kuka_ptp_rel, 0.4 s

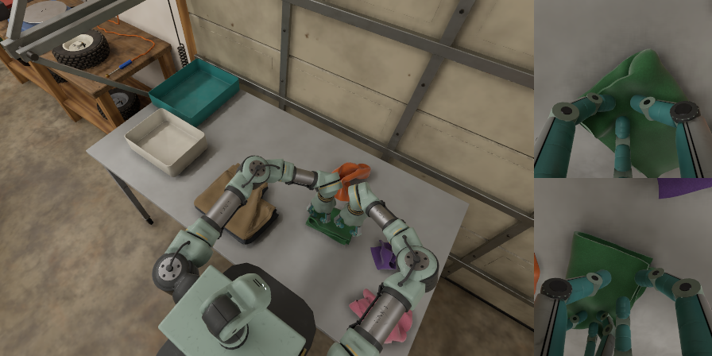R joints 98 14 -113 75 -105 86 35, 583 -70 895, 5 -3 -100, -100 1 -5, 32, tips 0 -24 147, 21 12 146, -20 12 146. L joints 94 9 -116 68 -98 80 32, 584 50 848, 0 0 -100, 100 -1 0, 21, tips 0 18 145, 15 -10 146, -17 -10 146. Torso joints 347. Base. Camera 1 -114 1959, 45 33 -83, 59 -81 0

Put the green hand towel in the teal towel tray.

R: PTP_REL {A1 -1.19, A2 -0.60, A3 0.11, A4 -2.40, A5 0.42, A6 -0.42, A7 -1.51}
R: GRIP(32.2)
L: GRIP(23.1)
